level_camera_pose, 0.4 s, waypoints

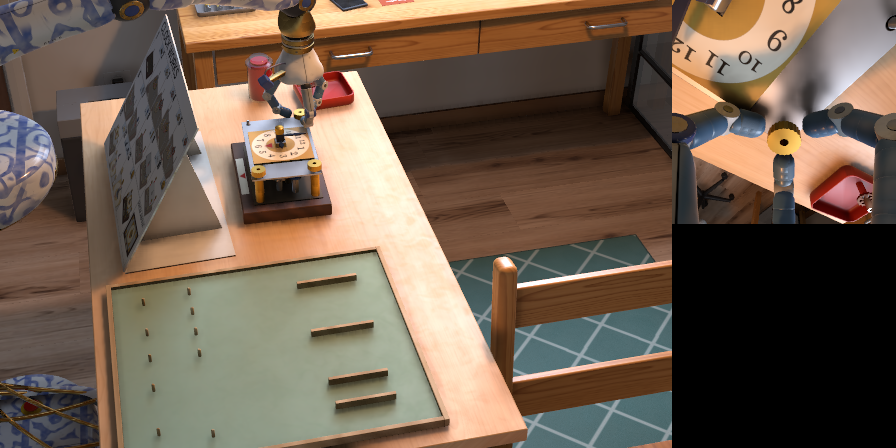R -85 1096 1829, 0 100 0, -33 0 94, 33, tips 0 -25 133, 21 12 133, -21 12 132. Base. Camera 1183, -1 59 80, 100 2 0
R479774707500600500467500594033t500500500i500500500m500500500 B500500500

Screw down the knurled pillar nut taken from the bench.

R479774707500600500403500525033t500501499
